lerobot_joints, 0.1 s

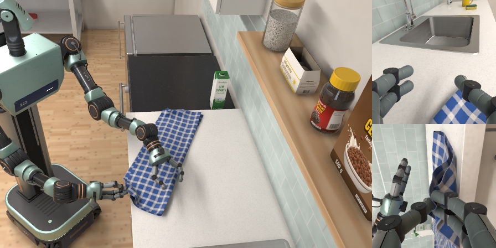R joints 23 -1 83 66 -54 116, 690 -53 957, 65 75 -15, -9 -11 -99, 0, tips 0 -7 147, 12 5 147, -12 5 148. L joints 50 -10 58 15 -43 58, 842 67 1019, 86 -34 -37, -42 -90 -15, 56, tips 0 37 145, 12 -36 147, -12 -36 147. Torso joints 672. Camera 1348 -702 2194, -38 62 -68, 80 59 9
{"right_j1.pos": 23.0, "right_j2.pos": -1.5, "right_j3.pos": 82.6, "right_j4.pos": 65.6, "right_j5.pos": -53.9, "right_j6.pos": 116.0, "right_grip.pos": 0, "right_thumb_x.pos": 0.0, "right_thumb_y.pos": -7.2, "right_thumb_z.pos": 146.6, "right_index_x.pos": 11.5, "right_index_y.pos": 4.5, "right_index_z.pos": 147.3, "right_middle_x.pos": -11.5, "right_middle_y.pos": 4.6, "right_middle_z.pos": 148.1, "left_j1.pos": 49.6, "left_j2.pos": -10.2, "left_j3.pos": 58.1, "left_j4.pos": 15.2, "left_j5.pos": -42.8, "left_j6.pos": 58.0, "left_grip.pos": 44, "left_thumb_x.pos": 0.0, "left_thumb_y.pos": 37.0, "left_thumb_z.pos": 145.4, "left_index_x.pos": 11.5, "left_index_y.pos": -35.9, "left_index_z.pos": 146.7, "left_middle_x.pos": -11.5, "left_middle_y.pos": -35.9, "left_middle_z.pos": 146.6, "t1.pos": 671.7}

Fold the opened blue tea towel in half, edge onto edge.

{"right_j1.pos": 26.5, "right_j2.pos": -3.3, "right_j3.pos": 84.6, "right_j4.pos": 56.3, "right_j5.pos": -58.4, "right_j6.pos": 124.8, "right_grip.pos": 0, "right_thumb_x.pos": 0.0, "right_thumb_y.pos": 13.4, "right_thumb_z.pos": 135.5, "right_index_x.pos": 11.5, "right_index_y.pos": -8.9, "right_index_z.pos": 139.5, "right_middle_x.pos": -11.5, "right_middle_y.pos": -12.6, "right_middle_z.pos": 139.0, "left_j1.pos": 50.3, "left_j2.pos": -9.1, "left_j3.pos": 60.2, "left_j4.pos": 15.9, "left_j5.pos": -45.6, "left_j6.pos": 58.4, "left_grip.pos": 45, "left_thumb_x.pos": 0.0, "left_thumb_y.pos": 37.3, "left_thumb_z.pos": 145.5, "left_index_x.pos": 11.5, "left_index_y.pos": -36.2, "left_index_z.pos": 146.7, "left_middle_x.pos": -11.5, "left_middle_y.pos": -36.2, "left_middle_z.pos": 146.6, "t1.pos": 671.7}
